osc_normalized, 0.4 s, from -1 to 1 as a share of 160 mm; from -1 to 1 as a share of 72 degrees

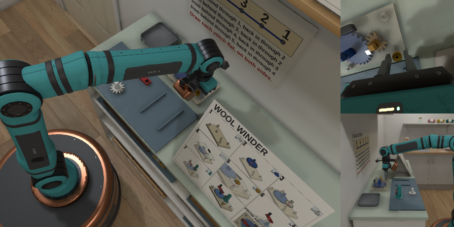R 709 52 54, 0 0 -100, 36 -93 0, 34. Base. Camera 410 -445 1001, 16 41 -90, 96 -28 4

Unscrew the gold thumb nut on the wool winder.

[0.001, 0.000, -0.002, 0.000, 0.001, -0.003, 0.67, 0.000, 0.000, 0.000]
